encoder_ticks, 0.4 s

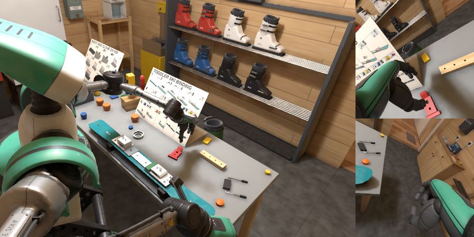R joints 47 121 -49 136 78 -40 44, 381 -397 196, 1 0 -100, 99 -14 1, 7, tips 17 31 106, 18 63 107, 7 44 74, -10 40 66, -21 39 60. L joints 83 38 -84 101 42 -93 95, 558 147 114, 0 0 -100, -83 -55 0, 63, tips 15 -8 125, 24 -86 126, 7 -86 126, -10 -40 66, -22 -39 60. Torso joints 256. Base. Camera 127 -669 817, 35 76 -55, 92 -39 5
2587,3428,1490,3590,2932,1592,2553,7,17,31,106,18,63,107,7,44,74,-10,40,66,-21,39,60,2989,2482,1089,3195,2526,993,3127,63,15,-8,125,24,-86,126,7,-86,126,-10,-40,66,-22,-39,60,256,0,0,2048

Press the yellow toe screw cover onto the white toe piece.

2587,3429,1489,3590,2934,1593,2551,7,17,32,107,17,62,107,7,43,74,-10,40,66,-21,39,60,2992,2335,1070,2869,2519,1135,3022,63,15,-8,125,24,-86,126,7,-86,126,-10,-40,65,-21,-39,59,256,0,0,2048
